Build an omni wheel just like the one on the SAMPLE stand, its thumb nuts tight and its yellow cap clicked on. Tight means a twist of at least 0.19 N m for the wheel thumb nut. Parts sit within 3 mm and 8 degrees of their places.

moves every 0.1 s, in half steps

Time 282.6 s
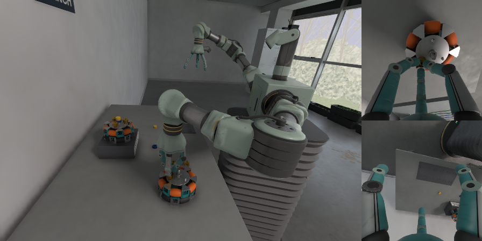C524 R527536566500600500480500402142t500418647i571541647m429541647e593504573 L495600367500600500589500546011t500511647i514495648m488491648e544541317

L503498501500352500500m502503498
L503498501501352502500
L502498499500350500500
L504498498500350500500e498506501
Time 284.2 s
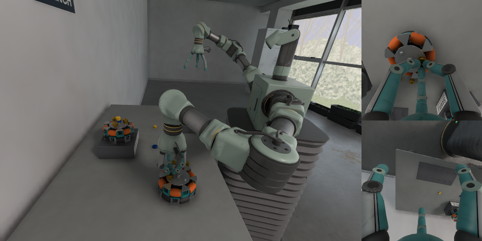C524 R527536566500600500480500402142t500418647i571541647m429541647e593504573 L495600367500600500436500423007t500511647i510495647m490494646e544550317

L502496499500350500500
L502496499500350500500
L502498499500350500500
L503498501500352500500
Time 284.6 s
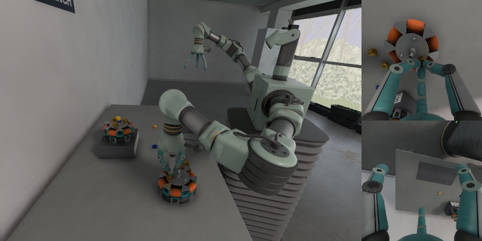C524 R527536566500600500480500402142t500418647i571541647m429541647e593504573 L495600367500600500509500400007t500511647i510495647m490494646e543552317

L503502501500352500500
L503504501500360500500
L502510499500400500500
L502512499500456500500
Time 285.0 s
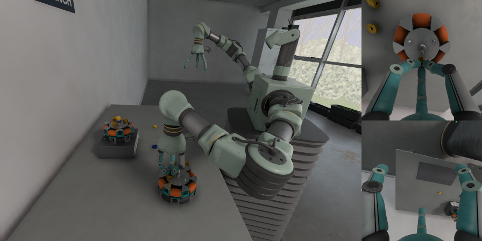C524 R527536566500600500480500402142t500418647i571541647m429541647e593504573 L495601367500600500585500447007t500511647i510495647m490494646e543556317

L502510499500532500500
L502508499498594501500
L501508497498634501500
L501508497500648500500i501499501m500499501
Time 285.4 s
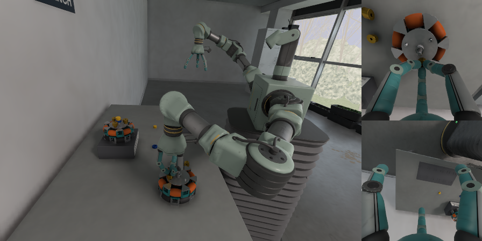C524 R528537566500600500480500402142t500418647i571541647m429541647e593504573 L495602367500600500560500420006t500512647i509495646m490495646e543555317

L501508497499652498500
L501506497499652498500
L501508497500652500500i501498501
L502508499500652500500m499497501
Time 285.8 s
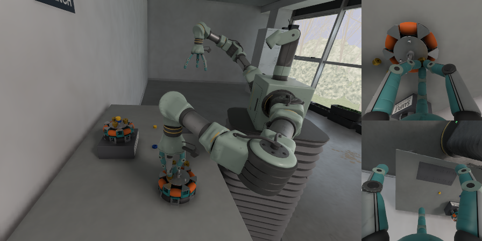C524 R527537566500600500480500402142t500418647i571541647m429541647e592504573 L495602367500600500477500403005t500512647i509495646m491496646e543552317

L502506499500652500500t500498500m499497502
L502506499498652501500i502499502m499496502
L502506499500652500500t500498499
L504508498500652500500i502499502m498496502
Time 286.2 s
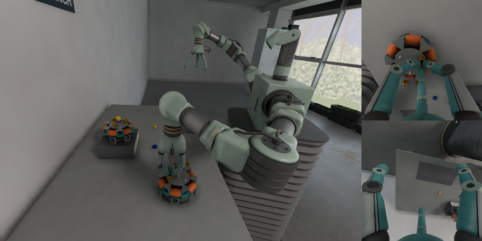C524 R528536566500600500480500402142t500418647i571541647m429541647e592504573 L495602367500600500410500456005t500511647i509494646m492496646e544550317

Re493500499 L504508498499652498500e498482501
L504508498500652500500m497496502
L504508498500652500500m497496502
L504508498500652500500
